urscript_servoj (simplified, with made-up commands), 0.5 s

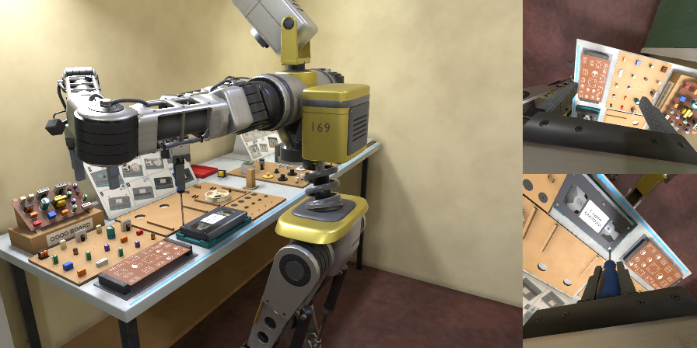R joints 87 -12 -91 86 -93 89 -136, 316 148 966, 1 0 -100, -81 59 -1, 25. L joints 70 86 -57 119 95 -102 -58, 335 383 1043, 0 0 -100, 100 -1 0, 110. Torso joints 440. Base. Camera -421 881 1304, 52 -80 -30, -84 -54 -2
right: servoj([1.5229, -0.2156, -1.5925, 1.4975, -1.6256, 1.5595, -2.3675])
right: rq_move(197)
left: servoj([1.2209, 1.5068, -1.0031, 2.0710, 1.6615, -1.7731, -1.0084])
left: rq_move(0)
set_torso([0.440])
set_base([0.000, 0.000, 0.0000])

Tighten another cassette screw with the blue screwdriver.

right: servoj([1.4832, -0.2156, -1.5760, 1.4894, -1.6615, 1.5834, -1.1873])
right: rq_move(220)
left: servoj([1.2185, 1.5068, -1.0053, 2.0698, 1.6592, -1.7696, -1.0099])
set_torso([0.441])
